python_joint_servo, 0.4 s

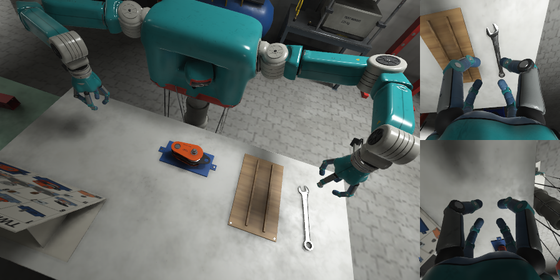R joints 64 82 -52 133 97 -91 -51, 334 -301 135, 0 0 -100, -47 88 0, 39, tips 0 -26 123, 26 0 123, 0 26 123, -26 0 123. L joints 70 103 -65 98 -74 90 139, 387 538 191, 0 0 -100, -58 81 0, 48, tips 0 31 123, 31 0 124, 0 -31 123, -31 0 123. Torso joints 433. Base. Camera 731 187 703, -57 -6 -82, -29 95 13
right.servo_j([1.124, 1.429, -0.913, 2.330, 1.697, -1.590, -0.893])
right.gripper.move(0.039)
right.move_thumb(0.000, -0.026, 0.123)
right.move_index(0.026, 0.000, 0.123)
right.move_middle(0.000, 0.026, 0.123)
right.move_ring(-0.026, 0.000, 0.123)
left.servo_j([1.228, 1.794, -1.141, 1.711, -1.299, 1.567, 2.419])
left.gripper.move(0.048)
left.move_thumb(0.000, 0.031, 0.123)
left.move_index(0.031, 0.000, 0.124)
left.move_middle(0.000, -0.031, 0.123)
left.move_ring(-0.031, 0.000, 0.123)
torso.move(0.433)
base.move(0.000, 0.000, 0.000)

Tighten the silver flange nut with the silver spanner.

right.servo_j([1.123, 1.431, -0.912, 2.331, 1.698, -1.589, -0.894])
right.gripper.move(0.040)
right.move_thumb(0.000, -0.026, 0.124)
right.move_index(0.027, 0.000, 0.123)
right.move_middle(0.000, 0.027, 0.123)
left.servo_j([1.189, 1.829, -1.146, 1.849, -1.301, 1.494, 2.421])
left.move_index(0.031, 0.000, 0.123)
left.move_ring(-0.031, 0.000, 0.124)
